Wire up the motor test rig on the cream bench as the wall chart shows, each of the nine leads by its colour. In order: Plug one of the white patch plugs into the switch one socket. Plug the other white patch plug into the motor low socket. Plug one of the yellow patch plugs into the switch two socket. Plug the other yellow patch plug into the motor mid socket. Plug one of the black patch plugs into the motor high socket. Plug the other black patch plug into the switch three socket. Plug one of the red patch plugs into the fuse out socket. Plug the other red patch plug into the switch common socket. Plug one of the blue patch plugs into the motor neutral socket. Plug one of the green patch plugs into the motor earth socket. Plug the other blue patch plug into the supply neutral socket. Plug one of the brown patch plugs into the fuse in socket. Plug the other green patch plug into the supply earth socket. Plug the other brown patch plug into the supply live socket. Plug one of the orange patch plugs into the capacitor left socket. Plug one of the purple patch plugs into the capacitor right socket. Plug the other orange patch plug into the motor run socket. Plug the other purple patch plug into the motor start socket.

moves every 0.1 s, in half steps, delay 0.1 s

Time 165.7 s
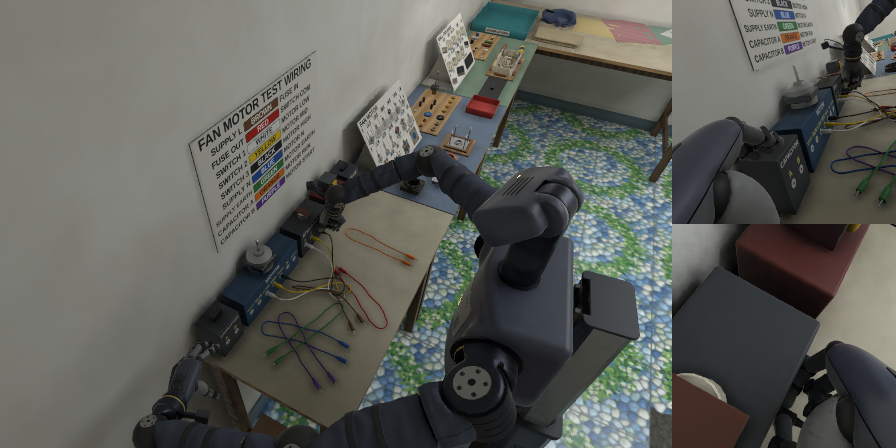C545 R491780523457587474537543582000t517535607i519556608m507546562r490544555l478542551e573691511 L431753378536580548513547413096t515512623i521394624m504394625r487393622l472396602e488711318

Rt500499500i500501500
Rt500497500i500502500
Rt500496500i500504499
Rt500495500i499505499m500500501r500500501
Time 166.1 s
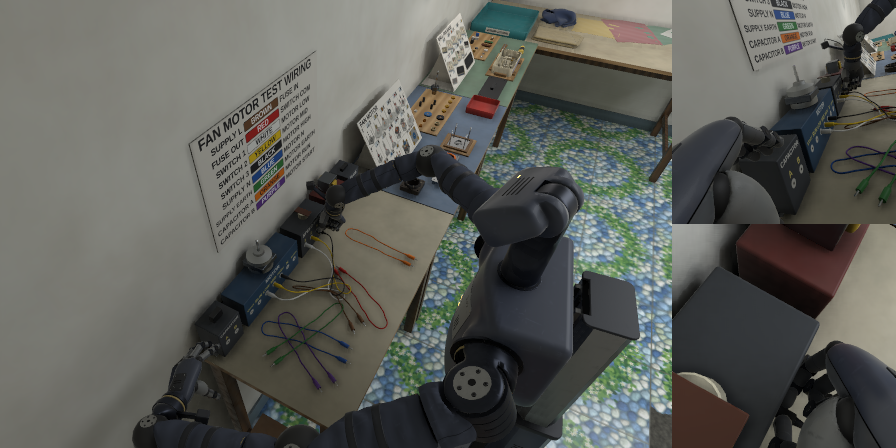C545 R491780523457587474537543582002t517534607i519557609m507546562r490544555l478542551e573691511 L431753378536580548513547413096t515512623i521394624m504394625r487393622l472396602e488711318

Rt500494501i498508500m500499505r500499502l500500503
Rt501497500i499506500m500498507r500498503l500499504
Rm500498507r500498505l501497506
Rm500500506r500497505l501499503
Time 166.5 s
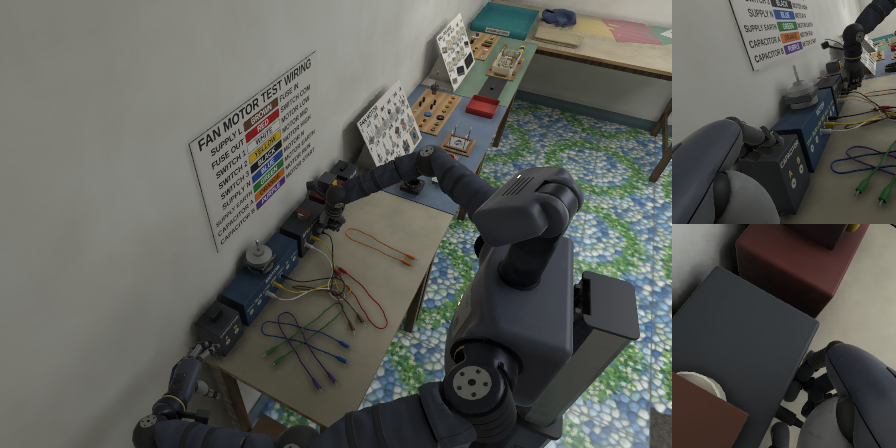C545 R491780523457587474537543582011t517528607i518565608m507544567r490543557l478542553e574691511 L431753378536580548513547413096t515512623i521394624m504394625r487393622l472396602e488711318

Rm500500505r500499506
Rr500499505l500500502
Rr500500502
Rr500500502
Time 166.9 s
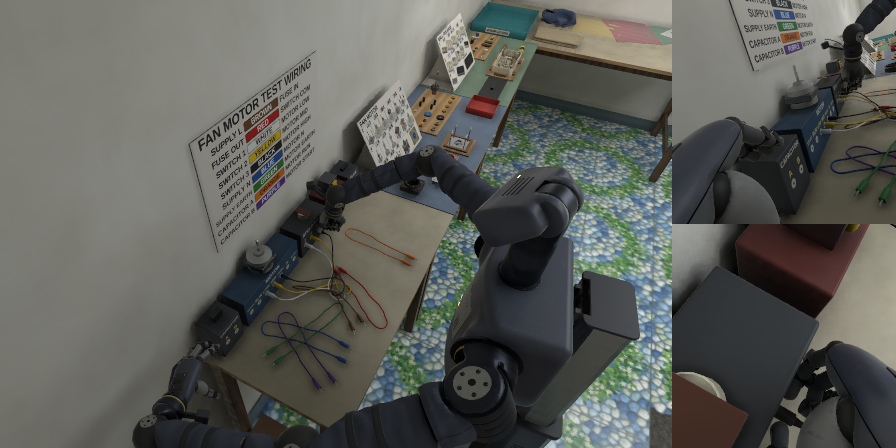C545 R491780523457587474537543582011t518528607i518566608m507544574r490540564l478541557e574691511 L431753378536580548513547413096t515512623i521394624m504394625r487393622l472396602e488711318

hold
Rl501500501
Rl501499501
R503498500501500504500t500501499i500499499
R513488502507500516500t500501500i500499500
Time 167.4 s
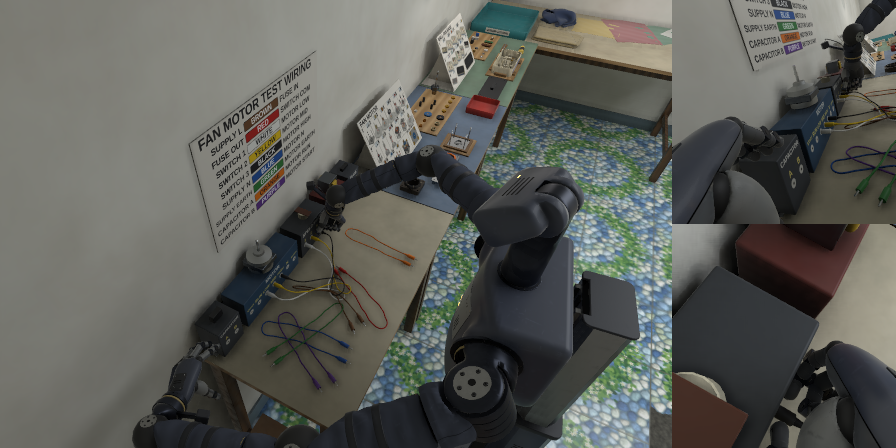C545 R491780523457586474537543582011t518528607i518566608m507543574r490540566l479539559e574691511 L431753378536580548513547413096t515512623i521394624m504394625r487393622l472396602e488711318

R527476502509500524500t500501500
R543464495508500517500
R550464485506504506500
R543480470509512497500
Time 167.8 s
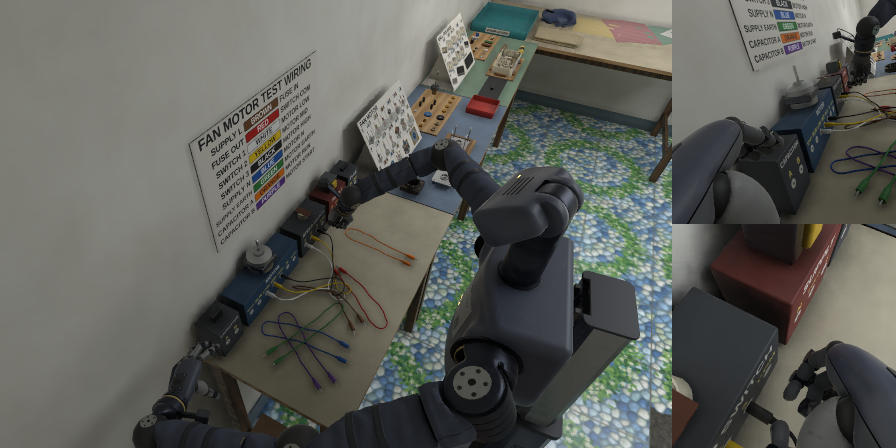C545 R498774523447582479532542585010t518529607i518565608m507543574r490540566l479539559e584689515 L431753378536580548513547413096t515512623i521394624m504394625r487393622l472396602e488711318

R531496457513520493500
R522502454516522490500
R519502454517522489500
R521500449517522489500
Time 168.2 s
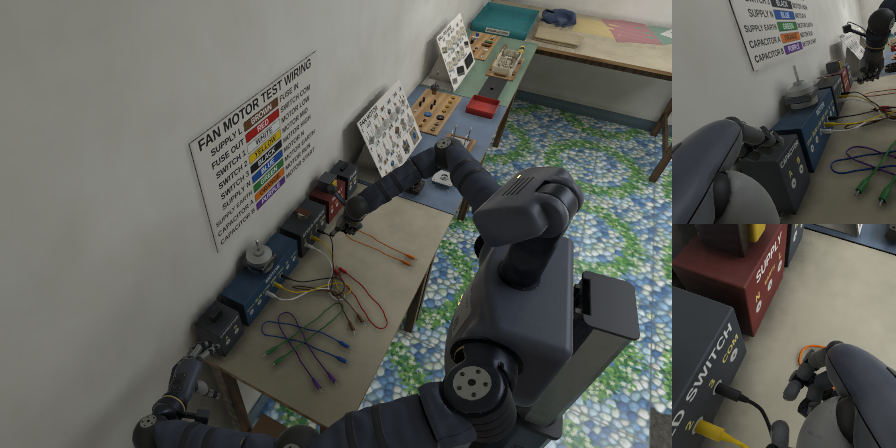C545 R504773515449586495546532583010t518529607i518565608m507543574r490540566l479539559e586688515 L431753378536580548513547413096t515512623i521394624m504394625r487393622l472396602e488711318

R521500444519520488500
R521506435519516488500e437506478
R523514428517514486500
R521522427514512486500
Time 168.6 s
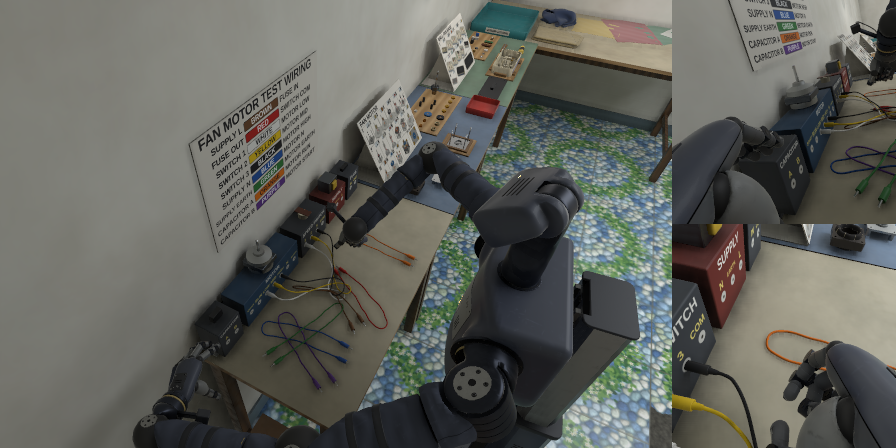C545 R510774503457589514559516579010t518529607i518565608m507543574r490540566l479539559e575689512 L431753378536580548513547413096t515512623i521394624m504394625r487393622l472396602e488712318

R518532430513510488500
R515532441510508490500
R512528452509504492500
R508522465506502494500
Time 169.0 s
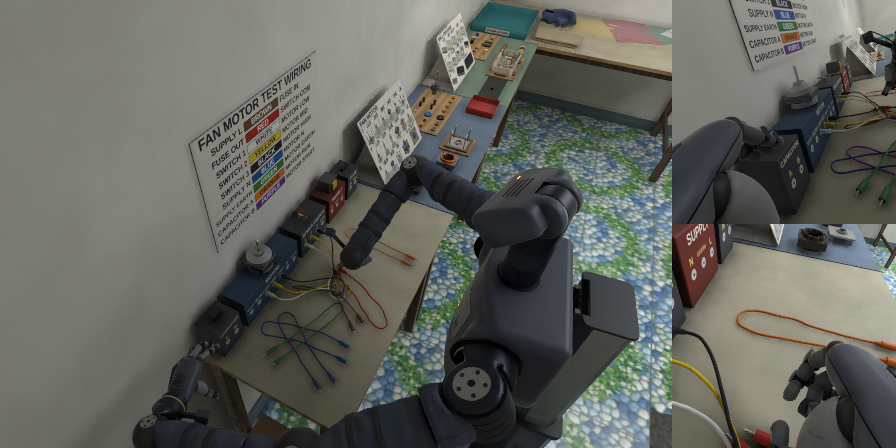C545 R514780489466591525565504576010t518529607i518565608m507543574r490540566l479539559e562695504 L431753378536580548513547413096t515512623i521394624m504394625r487393622l472396602e488712318

R505514476503502497500
R503506489
hold
R500500500
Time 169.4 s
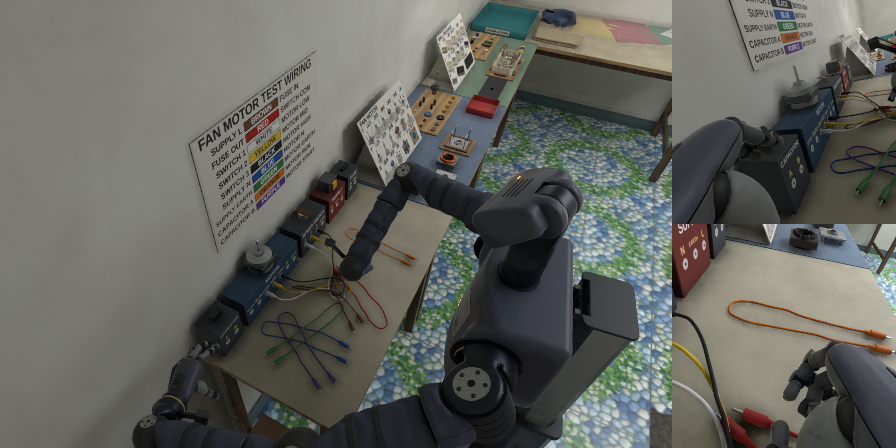C545 R515783485468591528566501575010t518529607i518565608m507543574r490540566l479539559e557699500 L431753378536580548513547413096t515512623i521394624m504394625r487393622l472396602e488712318

hold
R499500501
R497508503
R494514506
R491516505
